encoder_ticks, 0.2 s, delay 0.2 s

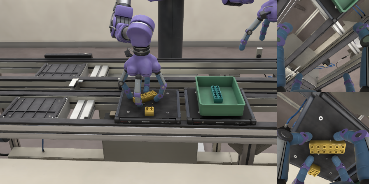R joints 34 18 75 72 -143 -5, 649 -417 53, 0 0 -100, 56 83 0, 83, tips 0 -51 179, 51 0 178, 0 51 178, -51 0 178. L joints 60 -16 55 58 -156 145, 732 87 210, 0 0 -100, -37 -93 0, 195, tips 0 110 179, 110 0 179, 0 -110 179, -110 0 179. Camera 1652 -776 652, -83 28 -48, 34 94 -3
2439,2257,2902,2868,426,1991,83,0,-51,179,51,0,178,0,51,178,-51,0,178,2726,1867,2679,2705,277,3695,195,0,110,179,110,0,179,0,-110,179,-110,0,179

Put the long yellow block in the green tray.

2438,2257,2903,2868,427,1990,64,0,-39,179,41,0,179,0,43,180,-43,0,180,2726,1867,2679,2706,277,3695,195,0,110,179,110,0,179,0,-110,179,-110,0,179
